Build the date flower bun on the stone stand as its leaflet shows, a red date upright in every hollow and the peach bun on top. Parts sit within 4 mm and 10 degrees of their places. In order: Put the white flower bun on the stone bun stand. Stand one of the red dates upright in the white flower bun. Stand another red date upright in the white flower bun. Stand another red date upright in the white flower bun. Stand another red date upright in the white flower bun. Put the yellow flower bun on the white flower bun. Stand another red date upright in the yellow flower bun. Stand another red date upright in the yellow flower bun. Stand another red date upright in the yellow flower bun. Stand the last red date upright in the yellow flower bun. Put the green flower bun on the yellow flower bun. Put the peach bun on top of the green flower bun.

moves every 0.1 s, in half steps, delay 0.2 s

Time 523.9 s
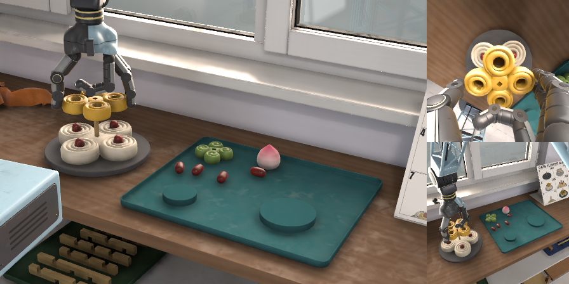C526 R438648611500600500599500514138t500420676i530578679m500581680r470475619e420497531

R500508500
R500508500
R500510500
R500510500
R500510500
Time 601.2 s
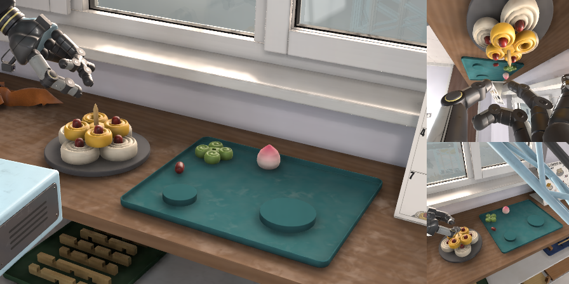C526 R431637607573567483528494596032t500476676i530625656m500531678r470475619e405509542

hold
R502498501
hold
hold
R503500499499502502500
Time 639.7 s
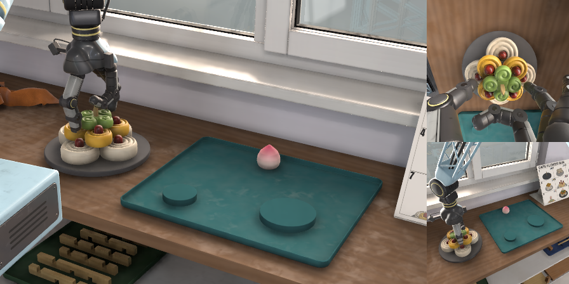C526 R437656612502600502552497585099t500445676i530626656m500567678r470475619e444502531

R499458502
R502456501
R509458499499498502500
R520464496499494502500
R532472494498492499500
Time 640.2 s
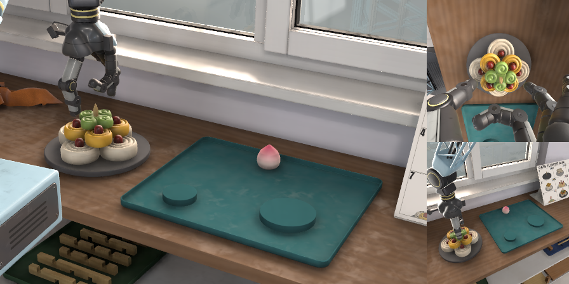C526 R437645612502600503552497585099t500445676i530626656m500567678r470475619e443497526

R534480493498492499500
R532484494497492501500
R525490496
R515494499500498500500
R504498499500498500500
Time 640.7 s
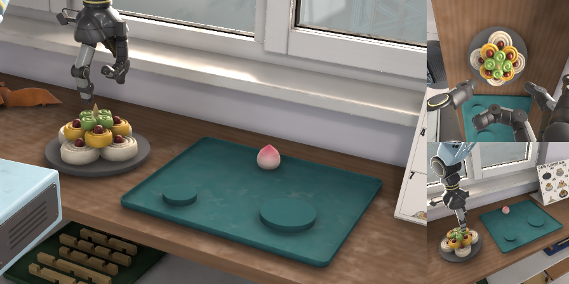C526 R444638610501600502546498589099t500445676i530626656m500567678r470475619e448494521

hold
hold
hold
Rt500511500m500491500
Rm500490501
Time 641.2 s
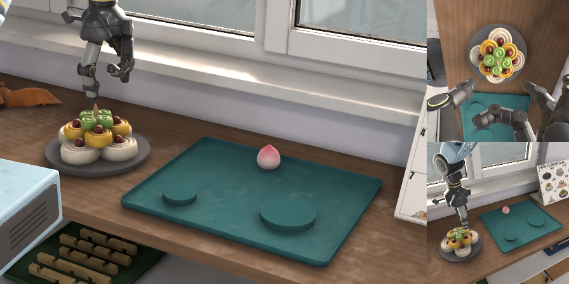C526 R446637610501600501545498589099t500445676i530626656m500567678r470475619e449494520

Rm500490500
Rt500504500m500490500
Rm500490500
Rm500491500
Rm500492500
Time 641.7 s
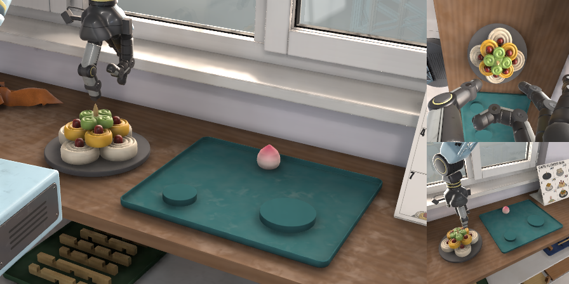C526 R446637610501600501545498589075t500455676i530626656m500553678r470475619e449494520

Rm500494500
Rm500496500
hold
hold
R507498498500498500500
R514498496500496500500
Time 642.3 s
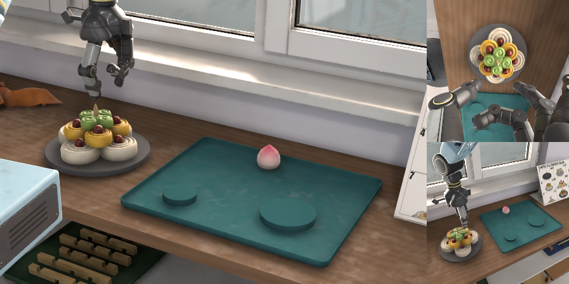C526 R446637610501600501545498589065t500455676i530626656m500543678r470475619e449494520

R525500496500492500500
R535502495500490500500
R547502493500488500500
R554502489500484500500e538506488
R557500488498484499500e541508484
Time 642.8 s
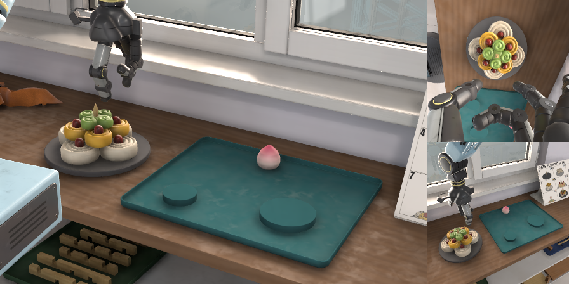C526 R453638609501600501539498592065t500455676i530626656m500543678r470475619e452494519

R555500487497486501500e536508487
R553500488499486502500e532506486
R554500489500484500500e532506486
R556502490500484500500
R556502490500486500500
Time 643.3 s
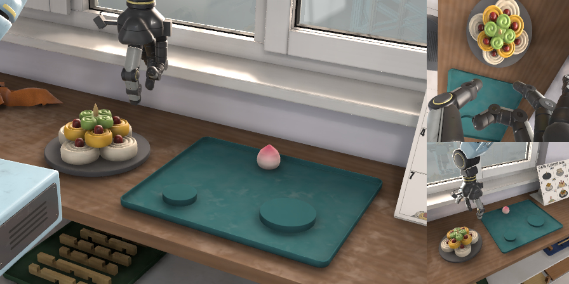C526 R467638606500600501525499597065t500455676i530626656m500543678r470475619e461496515

R554502489500486500500
R552504490498486499500
R554504491498486499500
R554504491500488500500
R554504489500488500500
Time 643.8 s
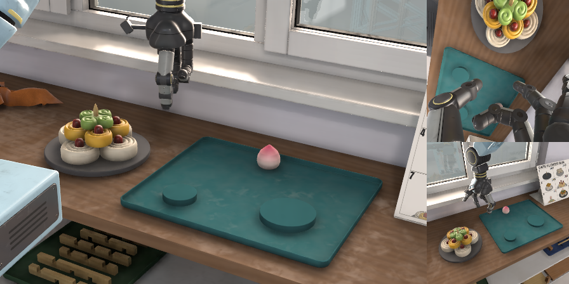C526 R482638603500600500511500599065t500455676i530626656m500543678r470475619e470498512

R556506490500486500500
R556506491500486500500
R556506491500488500500
R554508491501488498500
R554510489501488498500e534516488
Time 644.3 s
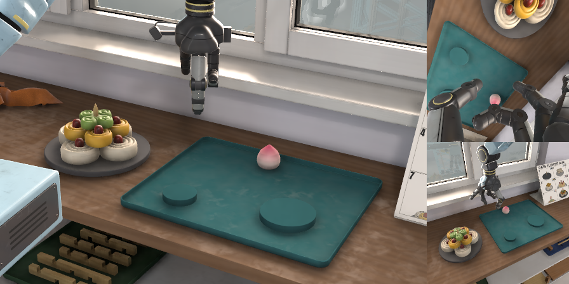C526 R497640600500600500499500600065t500455676i530626656m500543678r470475619e478502509

R554512489500488500500
R554512491500488500500
R551514492500488500500
R550516490500488500500
R553518493501488498500
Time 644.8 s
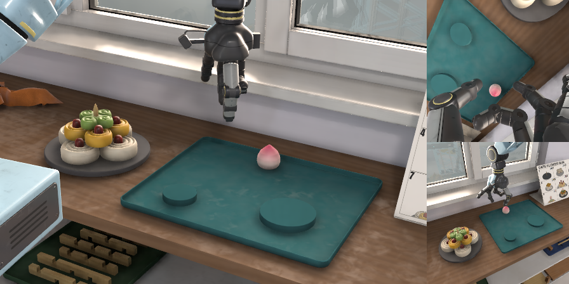C526 R512643597500600500487500599065t500455676i530626656m500543678r470475619e486507506

R553522495501490498500
R549524498500492500500
R547526499500494500500
R546528503
R542532506501498498500
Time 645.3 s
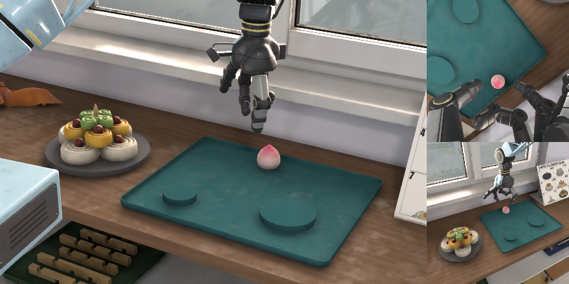C526 R526649596500600500478500597065t500455676i530626656m500543678r470475619e494514505

R535538510
R526540511
R513540511
R504540506e514530509
R501530503e511522504
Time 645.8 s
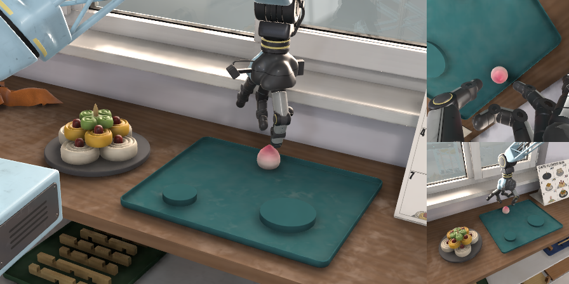C526 R535658598500600500476500597065t500455676i530626656m500543678r470475619e500524508

R500518500e505510504
R499506502e499502502
Re499500502
hold
hold
